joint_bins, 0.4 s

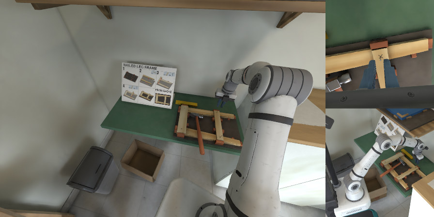R joints -11 41 82 0 55 0, 679 124 931, 4 1 -100, 19 -98 0, 14. Torso joints 477. Base. Head 29 47. Camera -6 189 1508, 60 33 -73, 49 -87 0

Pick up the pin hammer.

127 126 128 128 129 129 32 128 128 128 128 128 128
